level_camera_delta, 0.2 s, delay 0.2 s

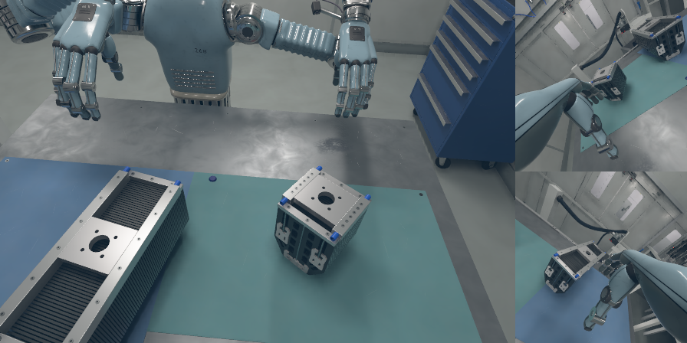R -278 343 527, 1 100 0, -8 0 -100, 108, tips 16 23 126, 25 155 127, 7 155 127, -11 156 122, -28 156 103. L 208 413 652, -2 100 0, 7 0 100, 108, tips 16 -23 126, 25 -155 127, 7 -155 127, -11 -156 122, -28 -156 103. Camera 622, 2 72 69, 100 -3 0

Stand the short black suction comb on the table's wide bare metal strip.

R538497477501498484500 L498500474499482521500
